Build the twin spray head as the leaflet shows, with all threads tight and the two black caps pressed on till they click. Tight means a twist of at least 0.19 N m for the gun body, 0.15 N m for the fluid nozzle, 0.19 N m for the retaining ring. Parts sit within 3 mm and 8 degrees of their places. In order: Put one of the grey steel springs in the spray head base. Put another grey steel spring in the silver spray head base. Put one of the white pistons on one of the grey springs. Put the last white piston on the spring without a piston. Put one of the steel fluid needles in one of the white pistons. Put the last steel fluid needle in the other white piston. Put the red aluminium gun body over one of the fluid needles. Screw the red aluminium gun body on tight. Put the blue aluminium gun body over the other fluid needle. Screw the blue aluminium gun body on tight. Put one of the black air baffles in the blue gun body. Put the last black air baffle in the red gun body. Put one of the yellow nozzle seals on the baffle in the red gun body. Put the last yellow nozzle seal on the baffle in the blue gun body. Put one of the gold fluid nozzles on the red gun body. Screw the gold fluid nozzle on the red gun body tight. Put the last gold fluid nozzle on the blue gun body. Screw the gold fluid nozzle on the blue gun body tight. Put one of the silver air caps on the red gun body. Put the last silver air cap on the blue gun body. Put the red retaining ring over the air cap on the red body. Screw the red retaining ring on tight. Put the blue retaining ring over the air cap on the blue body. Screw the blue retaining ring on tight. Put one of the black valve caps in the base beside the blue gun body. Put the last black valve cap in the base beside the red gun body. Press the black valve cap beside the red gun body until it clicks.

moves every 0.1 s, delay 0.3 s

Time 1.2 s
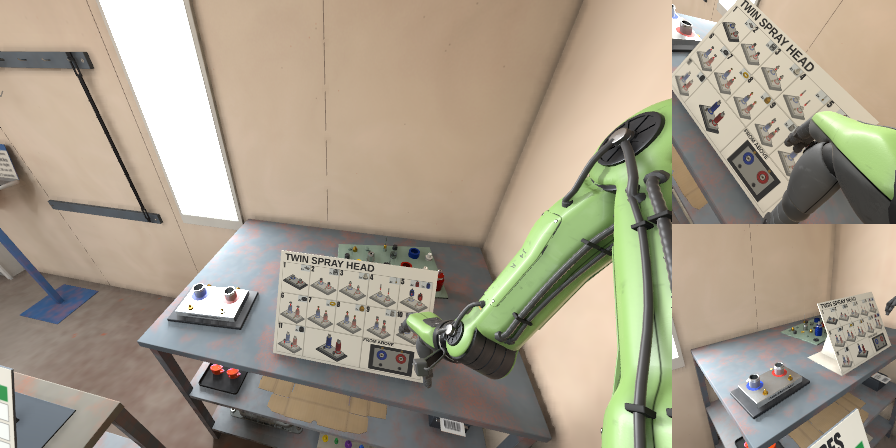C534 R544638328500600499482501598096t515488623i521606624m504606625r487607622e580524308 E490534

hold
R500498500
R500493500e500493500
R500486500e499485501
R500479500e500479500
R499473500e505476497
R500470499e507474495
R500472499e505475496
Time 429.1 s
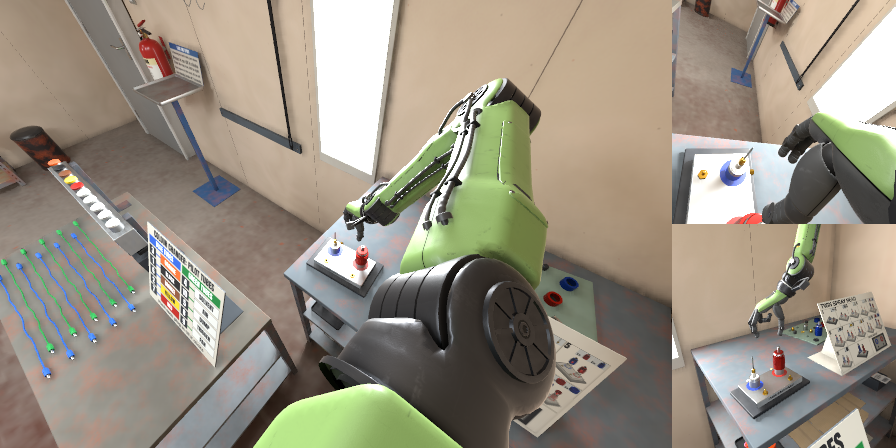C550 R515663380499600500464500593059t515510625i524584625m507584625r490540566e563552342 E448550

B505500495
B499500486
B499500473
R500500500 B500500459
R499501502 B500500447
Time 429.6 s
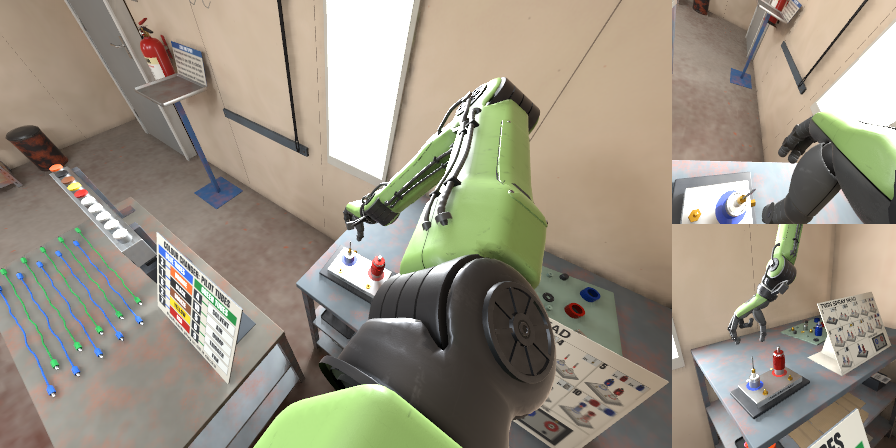C550 R516663380499600499464500593059t515510625i524584625m507584625r490540566e561552343 E448550

R500501501500501500500 B500500437
B500500429
R503499498 B500500424
B500500420
B500500421
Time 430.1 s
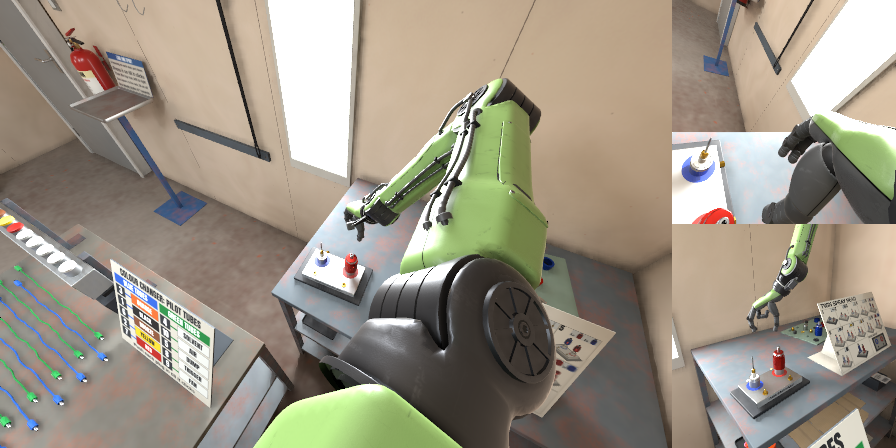C550 R516663380499600499465500594059t515510625i524584625m507584625r490540566e562552342 E448550

B500500423
B500500428
B500500435
B500500444
B500500456
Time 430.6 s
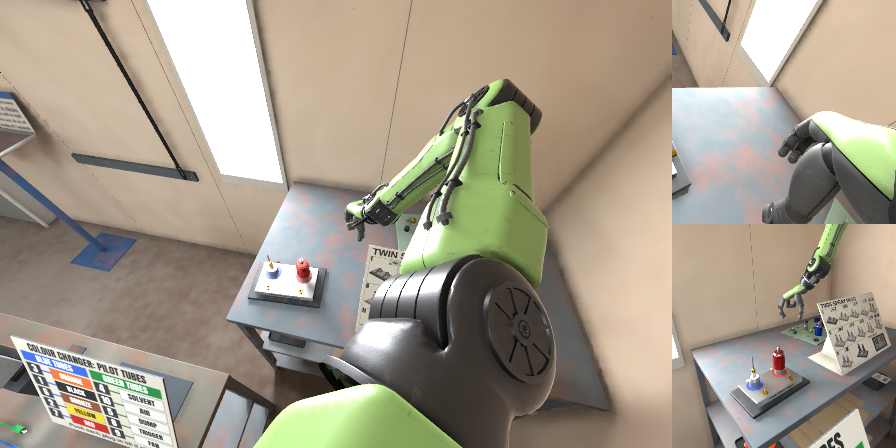C550 R516663380499600500465500594059t515510625i524584625m507584625r490540566e559552344 E448550

R498499500 B500500469
R497499500 B500500483
hold
R498500500
hold
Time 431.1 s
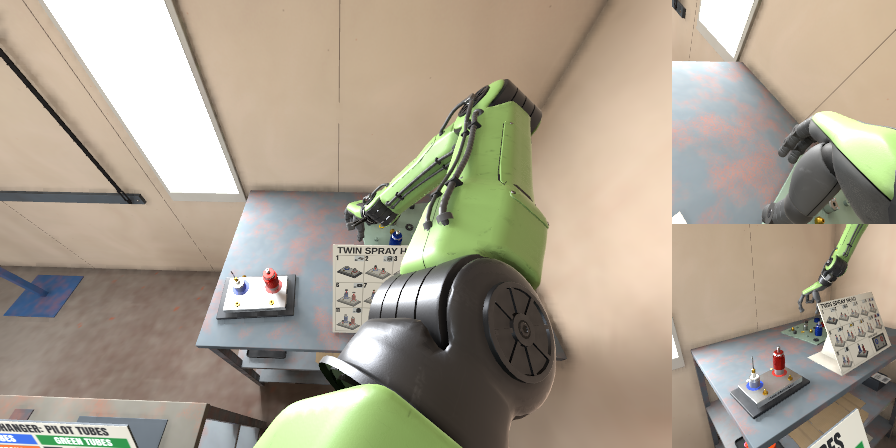C550 R516663380499600500465500594059t515510625i524584625m507584625r490540566e561553343 E448550

hold
hold
R502500503500498500500
R505501507499496499500i500499500
R509502511499494499500
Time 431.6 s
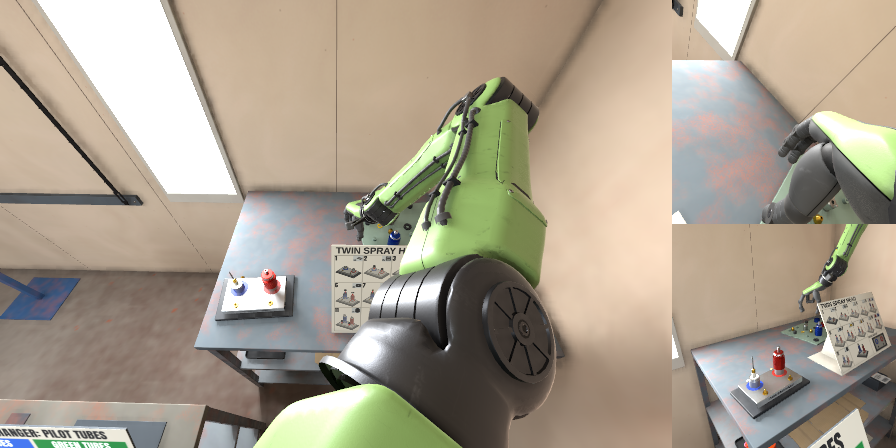C550 R516663380499600500465500594059t515510625i524584625m507584625r490540566e561552343 E448550

R512503515498492498500
R516502519498490498500
R520501520498489499500
R521499519498489499500
R522498517499488499500
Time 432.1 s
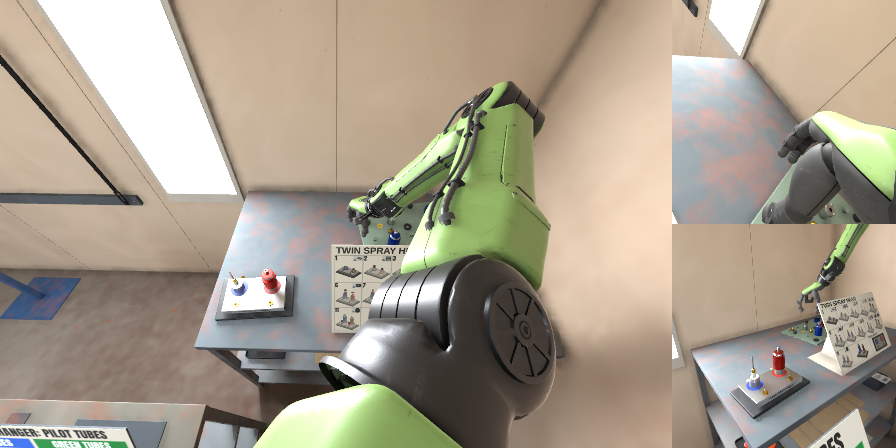C550 R520664385501600497456503590059t515510625i524583625m507584625r490540566e563553342 E448550

R523496515499488499500
R524495513499488500500
R524494512500488500500
R525494511500488501500
R526493509501488501500
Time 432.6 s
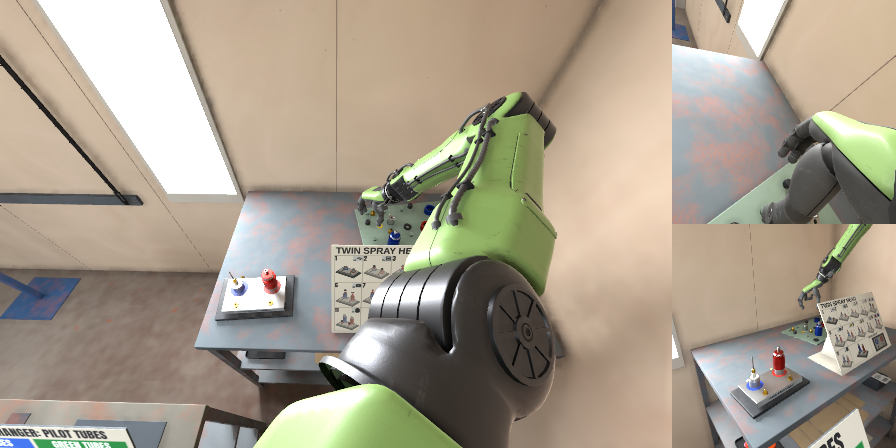C550 R531663394504600495438506578059t515510625i524583625m507584625r490540566e567556340 E448550

R526491507501488501500
R527489505501488501500
R527489504501488501500
R524490502501490501500
R521491500501491502500
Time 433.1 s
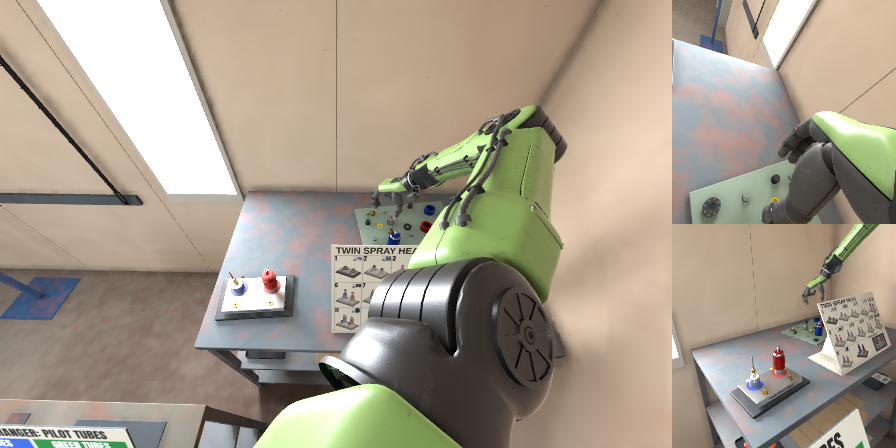C550 R544660399503600496422504563059t515510625i524583625m507584625r490540566e572559337 E448550

R517492499501493502500
R513495499501495501500
R506497499
hold
hold
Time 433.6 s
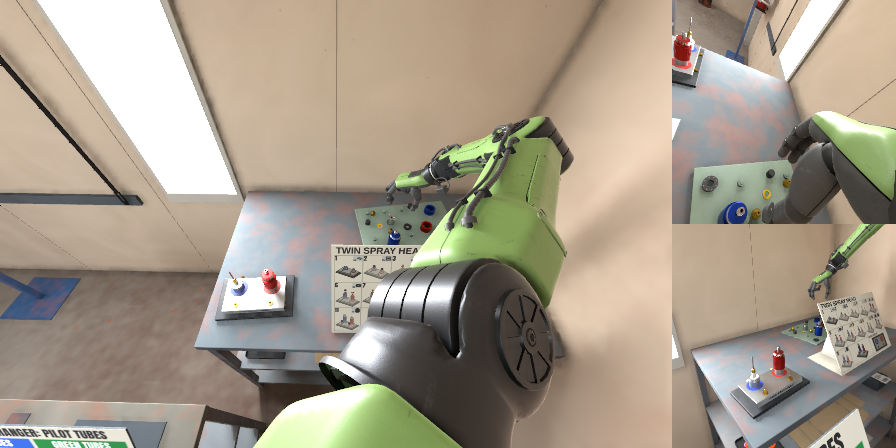C550 R556655400500600499413501549059t515510625i524583625m507584625r490540566e575562334 E448550

hold
R500502500
R500507500e500507500
R500514500e500514500
R500521500e500520500
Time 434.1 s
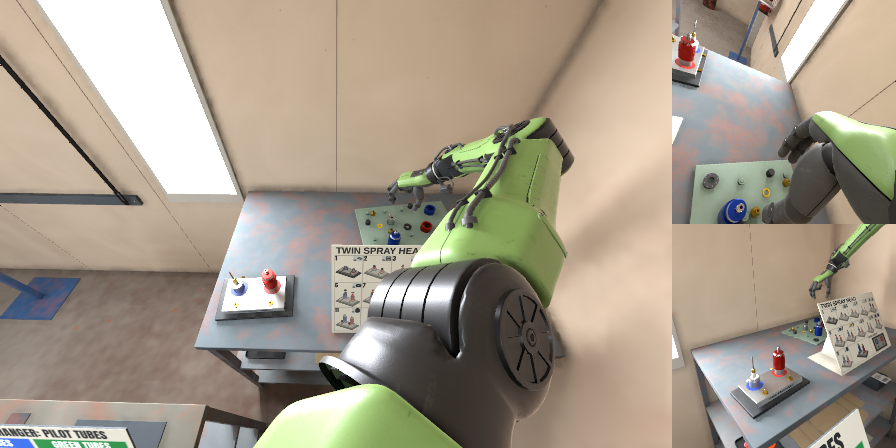C550 R557654400500600499412501548059t515510625i524583625m507584625r490540566e575562334 E448550

R500527500e501524499
R500530501e502525498
R500527501e501524499
R500525501e501523500
R500524501e500523500
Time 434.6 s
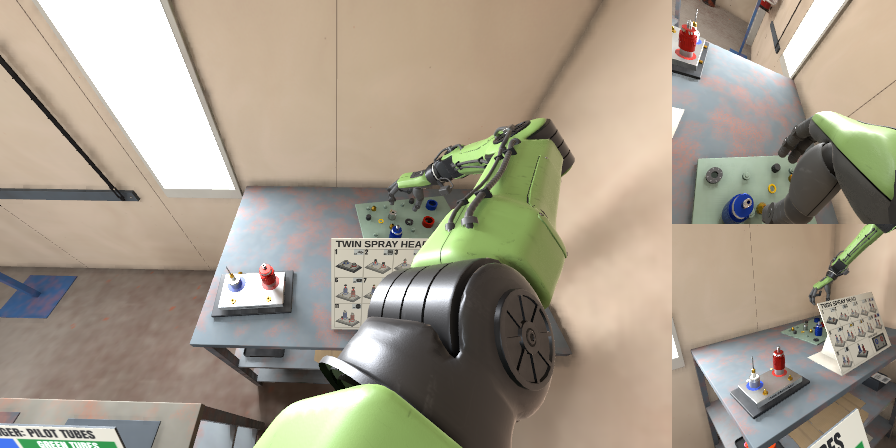C550 R557655400501600500413501549059t515510625i524583625m507584625r490540566e575561334 E448550

R500524501e500523500
R500524501e500523500
R500524501e500523500
R500521501e499522501
R500514501e498518501
